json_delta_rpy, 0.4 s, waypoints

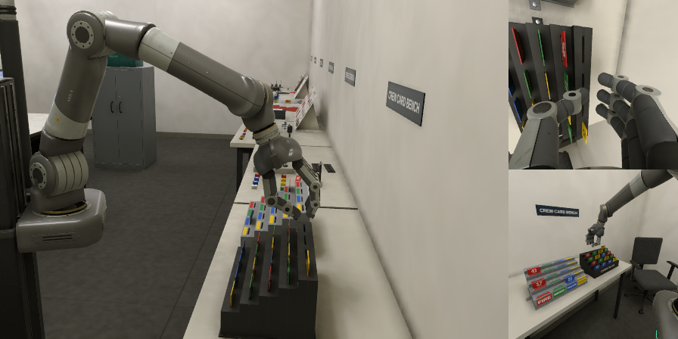R 625 -334 212, 43 -15 -89, 84 -30 45, 12, tips 0 -19 175, 30 16 178, 0 16 178, -30 16 178. Base. Camera 248 -1273 567, 26 93 -26, 97 -26 2

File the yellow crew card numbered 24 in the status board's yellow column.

{"arm": {"position": {"x": -42.3, "y": -147.4, "z": -7.8}, "rotation": {"roll": -0.2, "pitch": 0.3, "yaw": -0.4}, "thumb": {"thumb_x": 0.0, "thumb_y": 0.3, "thumb_z": -0.1}, "index": {"index_x": 0.0, "index_y": 0.1, "index_z": 0.0}, "middle": {"middle_x": 0.0, "middle_y": 0.1, "middle_z": 0.0}, "ring": {"ring_x": 0.0, "ring_y": -0.3, "ring_z": 0.0}}}
